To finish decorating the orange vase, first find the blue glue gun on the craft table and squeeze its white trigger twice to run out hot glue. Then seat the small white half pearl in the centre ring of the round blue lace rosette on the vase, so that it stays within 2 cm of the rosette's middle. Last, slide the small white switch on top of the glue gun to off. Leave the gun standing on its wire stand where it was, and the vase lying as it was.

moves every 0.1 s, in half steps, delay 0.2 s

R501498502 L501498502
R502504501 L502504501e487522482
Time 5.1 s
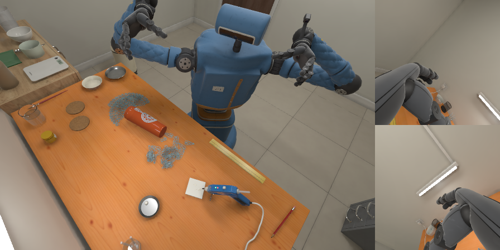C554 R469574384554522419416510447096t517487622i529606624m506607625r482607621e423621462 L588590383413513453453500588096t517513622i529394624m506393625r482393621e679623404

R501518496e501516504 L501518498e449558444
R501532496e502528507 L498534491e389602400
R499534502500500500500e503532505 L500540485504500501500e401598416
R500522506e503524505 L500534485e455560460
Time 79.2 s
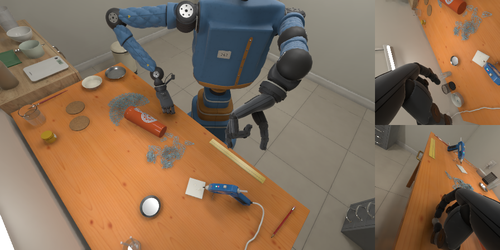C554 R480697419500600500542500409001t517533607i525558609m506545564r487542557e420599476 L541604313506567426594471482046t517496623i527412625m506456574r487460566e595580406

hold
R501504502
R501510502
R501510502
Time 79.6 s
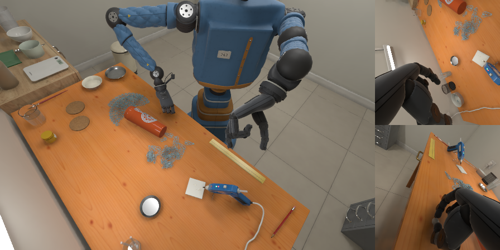C554 R480697419500600499542500409001t517533607i525558609m506545564r487542557e420599476 L541604313506567426594471482046t517496623i527412625m506456574r487460566e595580406

R501506502
hold
hold
R503500503t501505498
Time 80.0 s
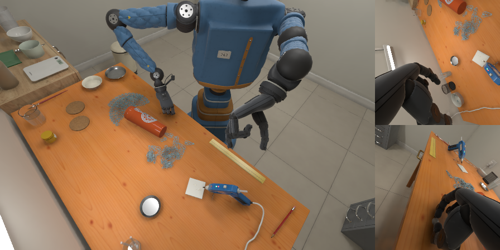C554 R480699419500600499542500409001t517534607i525558609m506545564r487542557e420600475 L541604313506567426594471482046t517496623i527412625m506456574r487460566e595580406

R504502501t500502499i500498499
Rt500499500i500501500
R501502502t500499500i500502500
Rt500498500i500503500
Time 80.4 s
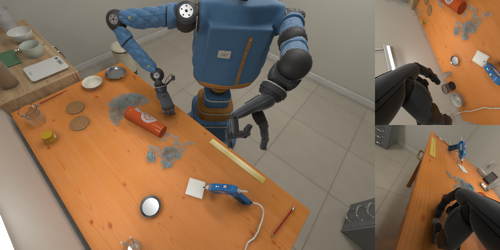C554 R480699419500600499542500409002t517533607i525558609m506545564r487542557e420600474 L541604313506567426594471482046t517496623i527412625m506456574r487460566e595580406

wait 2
Rt500498501i500501501
Rt501502501i500498501m500499511r500498510
Rt501505501i500496501
Ri500495500
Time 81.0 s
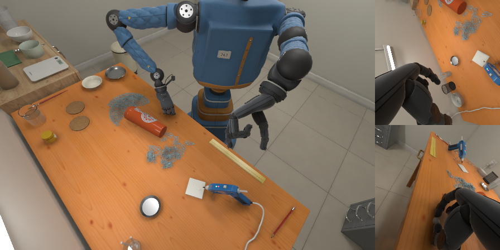C554 R480699419500600499542500409002t517533607i525560609m506543570r487540562e420600474 L541604313506567426594471482046t517496623i527412625m506456574r487460566e595580406

Rt500499500i500499500
Rt501502498i500497498m500500499r500500499
Rt501505497i500495496m500500497r500500497
Rt501507497i500494496
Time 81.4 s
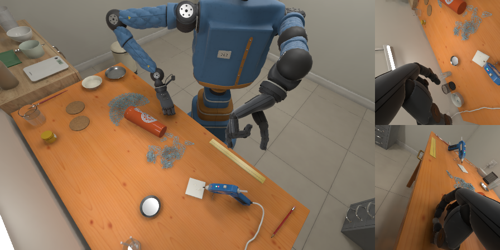C554 R480699419500600499542500409002t517533607i525559609m506544574r487540566e420600474 L541604313506567426594471482046t517496623i527412625m506456574r487460566e595580406

Rm500500497r500500497
Rm500500497r500500497
Rm500500497r500500497
Rm500500497r500500497
hold
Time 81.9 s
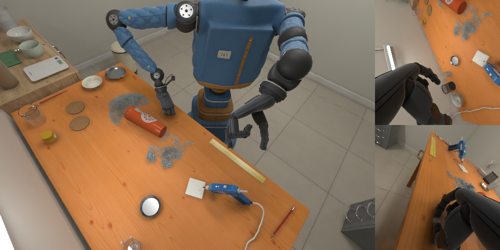C554 R480699419500600500542500409002t517533607i525559609m506544570r487540562e420600474 L541604313506567426594471482046t517496623i527412625m506456574r487460566e595580406

R501496502m500500497r500501497
R501492502
R501488502m500500497r500501498
R501486502
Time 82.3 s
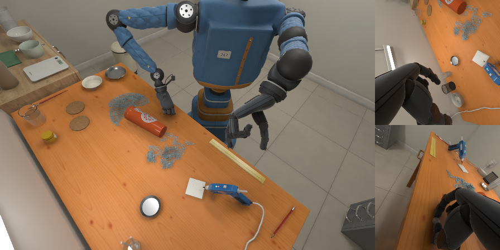C554 R480699419500600500542500409002t517533607i525559608m506544567r487541559e420600474 L541604313506567426594471482046t517496623i527412625m506456574r487460566e595580406

R502488501
R502490501m500501499r500501499
hold
hold
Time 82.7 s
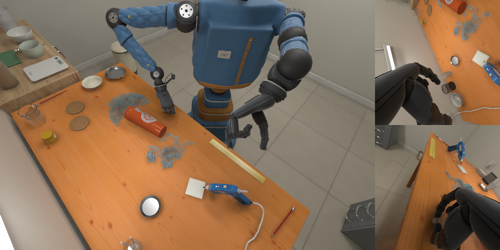C554 R480697419500600500542500409002t517533607i525559608m506544564r487542557e420599476 L541604313506567426594471482046t517496623i527412625m506456574r487460566e595580406

hold
R499496502497500503500
R499496502495500505500
R497498503492500506500
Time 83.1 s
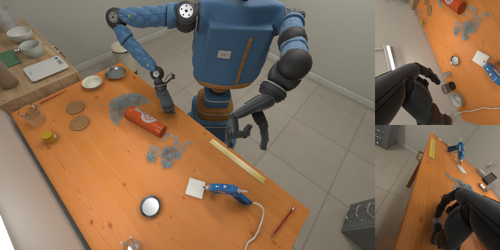C554 R480696419499600499542499409002t517533607i525559608m506545564r486542556e420599476 L541604313506567426594471482046t517496623i527412625m506456574r487460566e595580406

R495498505489500509500
R493498504487500509500
R493498502487500509500
R493498502487500511500
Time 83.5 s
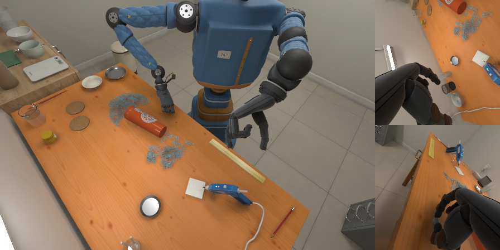C554 R478696419493599491542495409002t517533607i525559608m506545564r486542556e420599476 L541604313506567426594471482046t517496623i527412625m506456574r487460566e595580406

R495496503487500511500
R495496505487500509500
R493498504487500509500
R493498502487500509500
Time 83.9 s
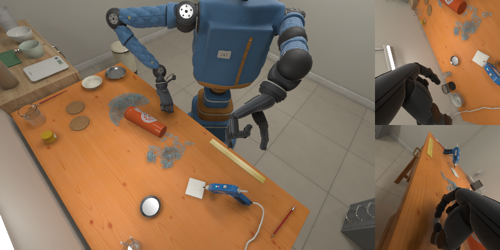C554 R476696419486597481543489410002t517533607i525559608m506545564r486542556e420600476 L541604313506567426594471482046t517496623i527412625m506456574r487460566e595580406

R493498502489500509500
R495498503489500509500
R495496503487500511500
R493496502487500511500
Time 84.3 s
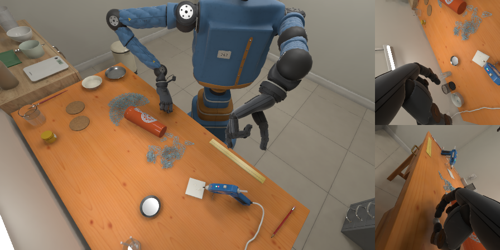C554 R474696419480594473544484412002t517533607i525559608m506545564r486542556e420601475 L541604313506567426594471482046t517496623i527412625m506456574r487460566e595580406

R493498504487500509500
R493498502487500509500
R493498502487500509500
R493498502487500509500
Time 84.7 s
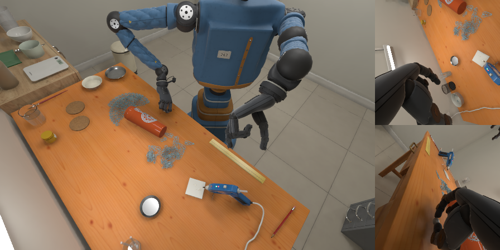C554 R472696419472588462545477414002t517533607i525559608m506545564r486542556e421603474 L541604313506567426594471482046t517496623i527412625m506456574r487460566e595580406

R495498503489500509500
R497498503491500508500
R497496503492500506500
hold
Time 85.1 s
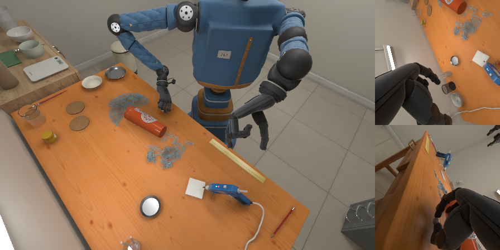C554 R470696419467584456547473416002t517533607i525559608m506545564r486542556e421605473 L541604313506567426594471482046t517496623i527412625m506456574r487460566e595580406

hold
hold
R499494498
R496490493
R492484485
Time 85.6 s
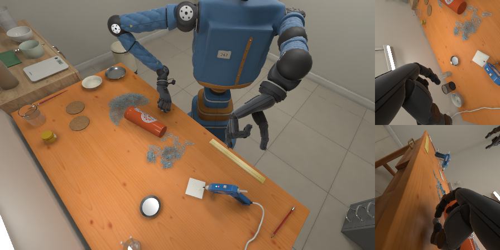C554 R470696419467583455547473416002t517533607i525559608m506545564r486542556e421605473 L541604313506567426594471482046t517496623i527412625m506456574r487460566e595580406

R489480480
R489480480
R488478482
R490476483
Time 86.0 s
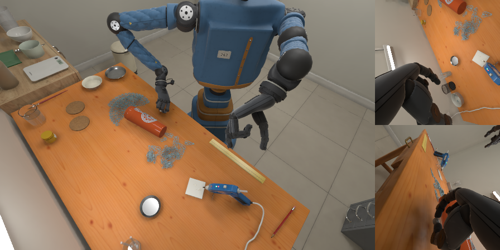C554 R468693415467583455547473416002t517533607i525559608m506545564r486542556e421602475 L541604313506567426594471482046t517496623i527412625m506456574r487460566e595580406

R492474485
R492474485
R490474485
R492472485
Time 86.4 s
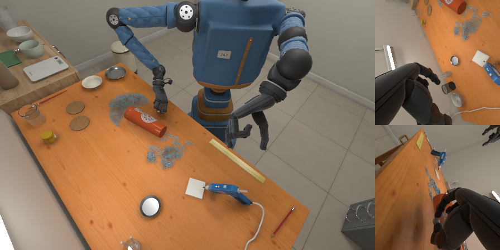C554 R465687410467583455547473416002t517533607i525559608m506545564r486542556e420598478 L541604313506567426594471482046t517496623i527412625m506456574r487460566e595580406

R491472487
R492474485
R490476483
R491478481t502508496i500494498e501498513 Le499500502
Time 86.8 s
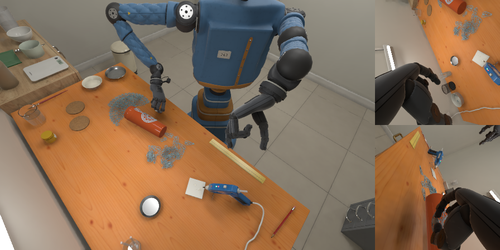C554 R463682407467583455547473416002t517533607i525559608m506545564r486542556e420594481 L541604313506567426594471482046t517496623i527412625m506456574r487460566e595580406

R489480480
R488486478
R488490478t500504499i499496498
R491494481i500497499
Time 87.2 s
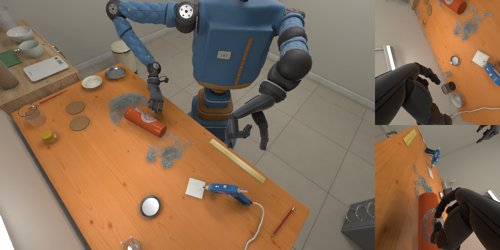C554 R460679403467583455547473416000t518539604i525554607m506545564r486542556e420593484 L541604313506567426594472482046t517496623i527412625m506456574r487460566e595580406

R506500508t499499503i500498502m500499511r500498510
Rt499500503
Rt500501502i500498501
R499496502t500499501i500499500
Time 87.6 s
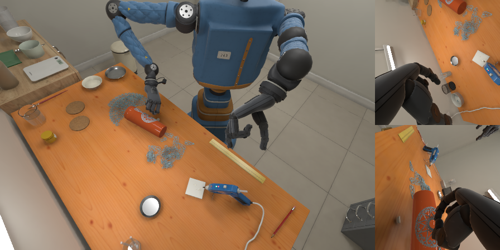C554 R460679401467583455547473416000t517539607i524552609m506543572r487540564e420593483 L541604313506567426594471482046t517496623i527412625m506456574r487460566e595580406

Rt501502499i500497498m500500499
R501494502t501505498i500494497m500500497r500500497 L504494507
R501482502t501507497i500493496e500484492 L504480507e488474511
R501466502m500500497r500500497e499464489 L505458512498500501500e486452519
